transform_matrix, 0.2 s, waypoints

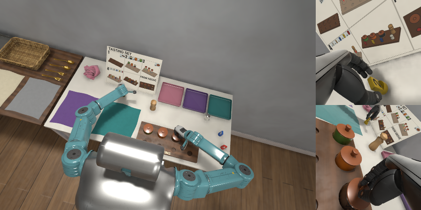R 384 -230 905, 0 0 -100, 76 65 0, 10, tips 16 32 124, 22 55 126, 4 59 125. L 649 229 871, 0 1 -100, -89 -45 0, 44, tips 15 -18 124, 21 -76 125, 4 -79 125. Base. Camera -17 -52 2051, 46 0 -89, 18 -98 10
right matrix: -0.646 0.763 0.002 0.384 0.763 0.646 -0.003 -0.230 -0.004 0.000 -1.000 0.905; gripper: 0.010; thumb: 0.016 0.032 0.124; index: 0.022 0.055 0.126; middle: 0.004 0.059 0.125
left matrix: 0.452 -0.892 -0.001 0.649 -0.892 -0.452 0.009 0.229 -0.009 -0.004 -1.000 0.871; gripper: 0.044; thumb: 0.015 -0.018 0.124; index: 0.021 -0.076 0.125; middle: 0.004 -0.079 0.125
base: 0.000 0.000 0.000

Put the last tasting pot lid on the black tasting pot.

right matrix: -0.646 0.763 0.002 0.384 0.763 0.646 -0.003 -0.230 -0.004 0.000 -1.000 0.903; gripper: 0.000; thumb: 0.018 0.050 0.119; index: 0.020 0.045 0.121; middle: 0.005 0.052 0.123
left matrix: 0.444 -0.896 -0.001 0.649 -0.896 -0.444 0.008 0.228 -0.008 -0.003 -1.000 0.865; gripper: 0.043; thumb: 0.015 -0.016 0.124; index: 0.021 -0.077 0.125; middle: 0.004 -0.078 0.125
